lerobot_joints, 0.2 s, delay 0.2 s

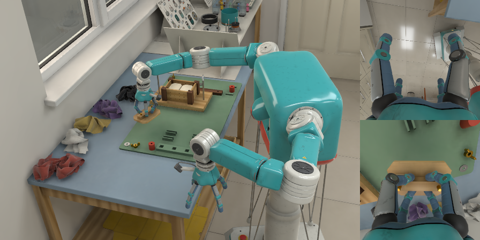R joints 73 42 -56 58 77 -93 23, 603 -292 105, 1 1 -100, 100 9 1, 31, tips 0 -24 122, 24 0 122, 0 21 122, -21 0 123. L joints 66 92 -52 117 -77 93 -18, 384 397 217, 0 0 -100, 51 -86 0, 126, tips 0 73 123, 73 0 123, 0 -73 123, -73 0 123. Torso joints 404. Base. Camera 459 1419 1224, -1 -82 -57, -100 5 -6
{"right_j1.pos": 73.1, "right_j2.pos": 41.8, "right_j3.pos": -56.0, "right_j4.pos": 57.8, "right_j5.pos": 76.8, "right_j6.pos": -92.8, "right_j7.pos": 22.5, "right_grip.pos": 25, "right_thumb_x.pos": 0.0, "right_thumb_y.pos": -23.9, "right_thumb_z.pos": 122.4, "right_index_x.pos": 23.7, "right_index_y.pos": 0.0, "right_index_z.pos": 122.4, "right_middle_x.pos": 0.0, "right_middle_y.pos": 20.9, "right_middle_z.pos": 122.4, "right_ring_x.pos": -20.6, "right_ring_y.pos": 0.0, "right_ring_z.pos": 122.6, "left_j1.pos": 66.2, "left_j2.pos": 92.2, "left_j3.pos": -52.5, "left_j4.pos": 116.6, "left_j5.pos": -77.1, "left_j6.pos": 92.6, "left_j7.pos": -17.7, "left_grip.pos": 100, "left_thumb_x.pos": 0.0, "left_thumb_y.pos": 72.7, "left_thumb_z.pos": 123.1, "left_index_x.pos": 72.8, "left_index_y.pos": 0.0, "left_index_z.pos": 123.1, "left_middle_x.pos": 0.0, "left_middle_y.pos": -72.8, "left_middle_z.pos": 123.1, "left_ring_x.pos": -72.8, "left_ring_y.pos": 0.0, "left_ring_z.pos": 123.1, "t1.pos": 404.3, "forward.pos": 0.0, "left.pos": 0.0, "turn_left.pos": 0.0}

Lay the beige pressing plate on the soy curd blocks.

{"right_j1.pos": 71.4, "right_j2.pos": 50.2, "right_j3.pos": -52.0, "right_j4.pos": 68.0, "right_j5.pos": 78.8, "right_j6.pos": -97.9, "right_j7.pos": 40.9, "right_grip.pos": 13, "right_thumb_x.pos": 0.0, "right_thumb_y.pos": -6.6, "right_thumb_z.pos": 114.5, "right_index_x.pos": -1.2, "right_index_y.pos": 0.0, "right_index_z.pos": 109.4, "right_middle_x.pos": 0.0, "right_middle_y.pos": -3.0, "right_middle_z.pos": 109.4, "right_ring_x.pos": 4.0, "right_ring_y.pos": 0.0, "right_ring_z.pos": 108.8, "left_j1.pos": 66.2, "left_j2.pos": 92.2, "left_j3.pos": -52.5, "left_j4.pos": 116.7, "left_j5.pos": -77.1, "left_j6.pos": 92.6, "left_j7.pos": -17.6, "left_grip.pos": 100, "left_thumb_x.pos": 0.0, "left_thumb_y.pos": 72.7, "left_thumb_z.pos": 123.1, "left_index_x.pos": 72.8, "left_index_y.pos": 0.0, "left_index_z.pos": 123.1, "left_middle_x.pos": 0.0, "left_middle_y.pos": -72.8, "left_middle_z.pos": 123.1, "left_ring_x.pos": -72.8, "left_ring_y.pos": 0.0, "left_ring_z.pos": 123.1, "t1.pos": 404.3, "forward.pos": 0.0, "left.pos": 0.0, "turn_left.pos": 0.0}
